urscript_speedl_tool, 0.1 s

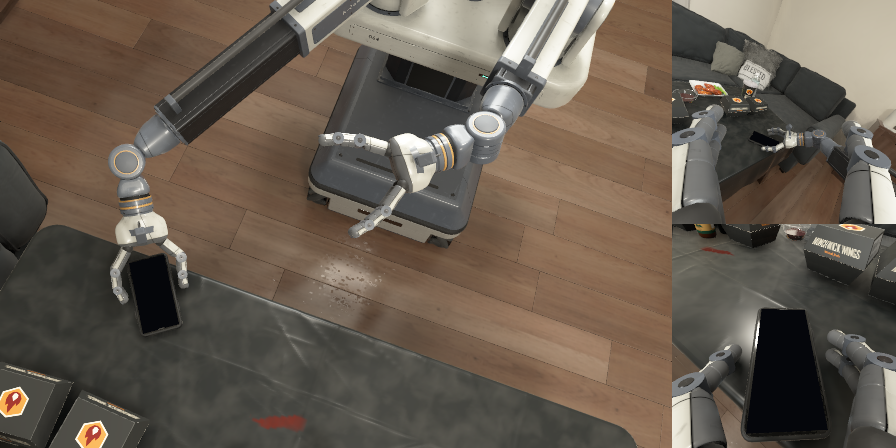R -223 1118 327, 20 54 -82, -95 -11 -30, 95, tips 0 -56 145, 12 55 146, -12 55 146. L 106 806 410, -93 7 -37, -37 -38 85, 126, tips 0 75 145, 12 -74 147, -12 -74 147. Camera 1692, 11 91 39, 99 -12 0

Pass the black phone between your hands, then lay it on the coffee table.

speedl(in_tool([-0.021, 0.000, 0.016, 0.00, 0.00, 0.00]), a=5) # right
rq_move(63) # right
set_thumb([0.000, 0.000, 0.000]) # right
set_index([0.000, 0.000, 0.000]) # right
set_middle([0.000, 0.000, 0.000]) # right
speedl(in_tool([0.000, 0.000, 0.000, 0.00, 0.00, 0.00]), a=5) # left
rq_move(0) # left
set_thumb([0.000, 0.000, 0.000]) # left
set_index([0.000, 0.000, 0.000]) # left
set_middle([0.000, 0.000, 0.000]) # left
